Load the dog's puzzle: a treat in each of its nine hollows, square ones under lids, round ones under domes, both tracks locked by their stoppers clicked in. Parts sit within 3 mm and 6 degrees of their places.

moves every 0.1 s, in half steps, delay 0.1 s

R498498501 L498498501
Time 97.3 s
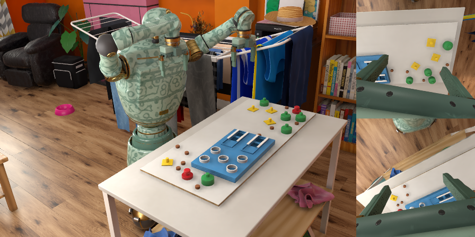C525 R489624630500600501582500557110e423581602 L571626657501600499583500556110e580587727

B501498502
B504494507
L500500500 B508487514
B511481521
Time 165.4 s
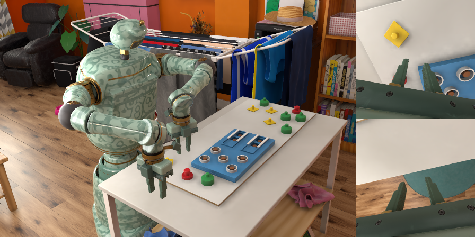C525 R472673474501600500576499435041e407614507 L491680549501600499591500542031e521615615

L434510514
L463506508
L486502504
hold
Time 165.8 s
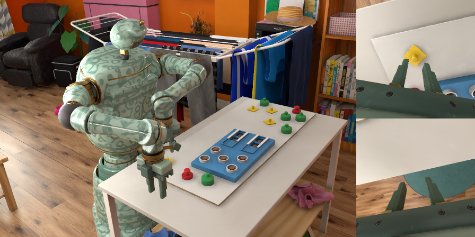C525 R472673475501600500576499435041e407614507 L477682552501600499591500542031e517614612

hold
L500520500
L500540500
L499542503
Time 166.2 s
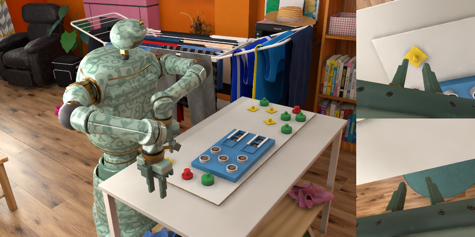C525 R472673475501600500576499435041e407614507 L476683552500600499591500542031e517616612

L499532503
L499516503
hold
hold
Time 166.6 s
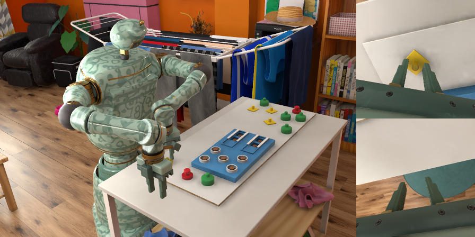C525 R472673475501600500576499435041e407614507 L476691552500600499591500542031e517620611

L500500500500500500469
hold
hold
L498498501
hold
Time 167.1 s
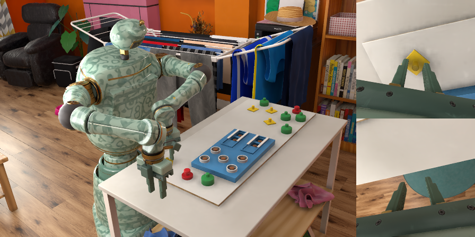C525 R472673474501600500576499435041e407614507 L477691552500600499591500542031e517620611

hold
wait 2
L499496503
L498482501
L503464501500502500500
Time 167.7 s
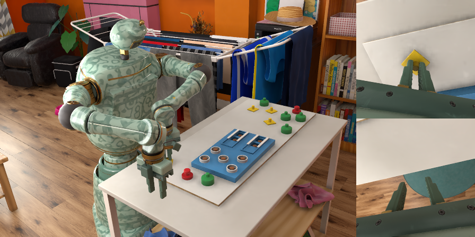C525 R472673475501600500576499435041e407614507 L476691552500600499591500542013e517620611

L524450509497508499500
L548444518496516498500
L574450526495522496500
L591464531495524496500
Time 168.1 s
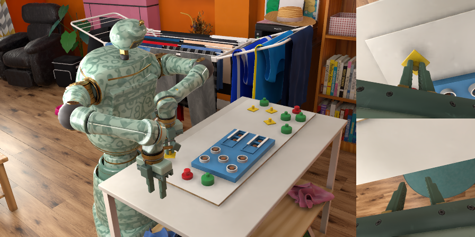C525 R472673474501600500576499435041e407614507 L481681554501600497593500536013e521615615

L602478537493526497500
L604488538493526497500
L603494539493526497500
L601498540493526497500
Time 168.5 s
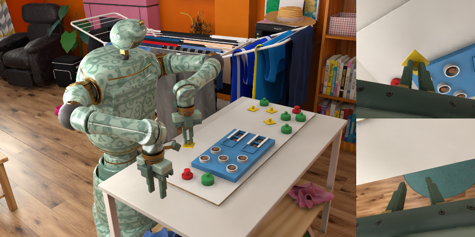C525 R472673475501600500576499435041e407614507 L502676561502600492598500518013e534615629

L604502540493526497500
L603506539493526497500
L602510537493524497500
L599512536493524500500
